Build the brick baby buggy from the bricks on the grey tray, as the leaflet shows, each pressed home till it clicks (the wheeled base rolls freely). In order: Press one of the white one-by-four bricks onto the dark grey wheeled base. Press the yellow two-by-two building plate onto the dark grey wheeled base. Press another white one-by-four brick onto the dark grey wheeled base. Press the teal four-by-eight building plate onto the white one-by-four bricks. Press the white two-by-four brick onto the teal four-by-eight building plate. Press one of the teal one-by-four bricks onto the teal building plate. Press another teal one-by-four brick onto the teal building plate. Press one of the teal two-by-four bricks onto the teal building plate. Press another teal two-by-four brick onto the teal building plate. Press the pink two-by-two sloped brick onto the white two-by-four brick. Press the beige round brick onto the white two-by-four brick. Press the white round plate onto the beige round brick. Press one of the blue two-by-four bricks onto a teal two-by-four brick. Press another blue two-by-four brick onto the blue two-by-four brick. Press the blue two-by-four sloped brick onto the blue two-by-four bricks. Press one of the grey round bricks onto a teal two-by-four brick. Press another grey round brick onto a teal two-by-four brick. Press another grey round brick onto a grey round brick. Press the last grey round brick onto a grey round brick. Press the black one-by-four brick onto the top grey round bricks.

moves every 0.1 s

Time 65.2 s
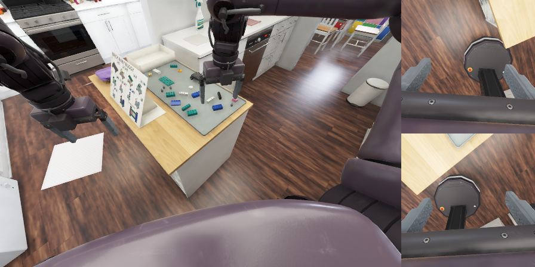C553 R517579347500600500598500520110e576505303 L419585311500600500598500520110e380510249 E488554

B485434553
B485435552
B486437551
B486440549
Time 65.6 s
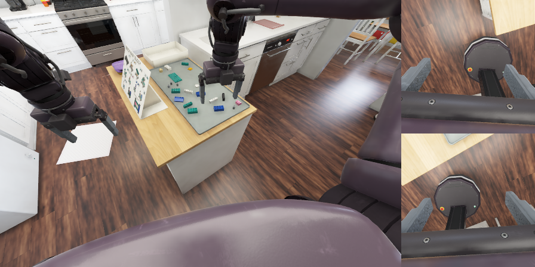C553 R517579347500600500598500520110e576505303 L419585311500600500598500520110e380510249 E488554

B486443546
B487445544
B488447543
B488450540
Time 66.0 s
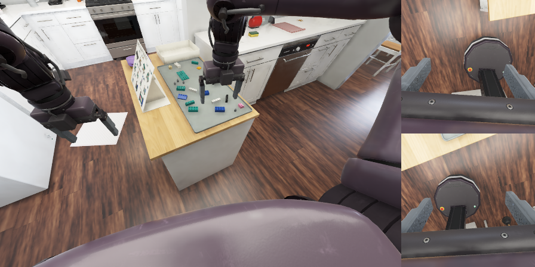C553 R517579347500600500598500520110e576505303 L419585311500600500598500520110e381510248 E488554

B489454537
B490458534
B490461532
B491465529
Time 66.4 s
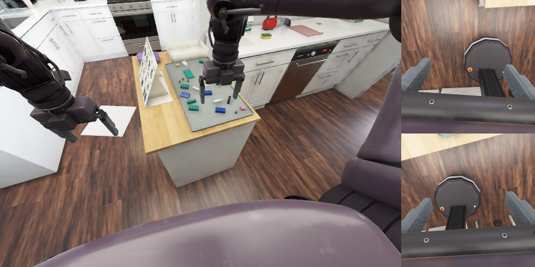C553 R517579347500600500598500520110e577505303 L419585311500600500598500520110e382510247 E488554

B492469525
B493473521
B494477518
B495482515
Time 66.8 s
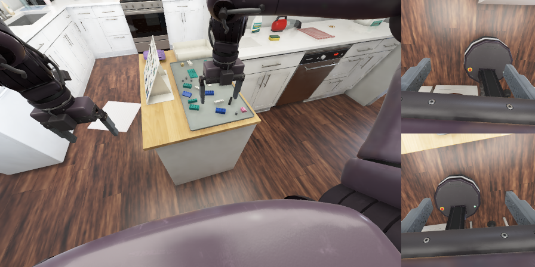C553 R517579347500600500598500520110e577505304 L419585311500600500598500520110e382510247 E488554

B496486512
B497490509
B499494505
hold
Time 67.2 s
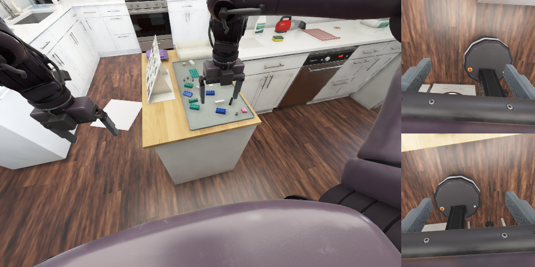C553 R517579347500600500598500520110e578505304 L419585311500600500598500520110e383510246 E488554

B499497502
B498494505
B498489509
B498485512
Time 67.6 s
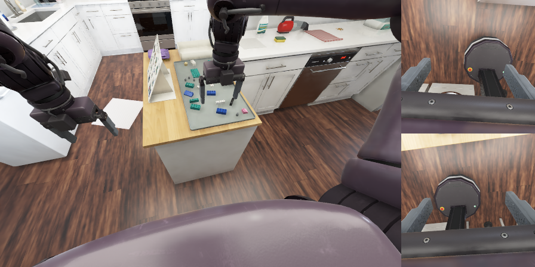C553 R518579346500600500598500520110e579505303 L420585310500600500598500520110e384510246 E488554

B497481515
B496478517
B495474520
B495471524
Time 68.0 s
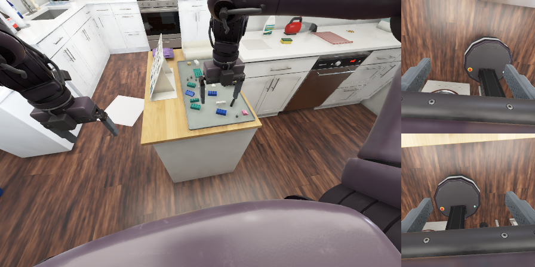C553 R518579346500600500598500520110e578505303 L420585310500600500598500520110e383510247 E488554

B494467527
B494464529
B494461532
B493457534
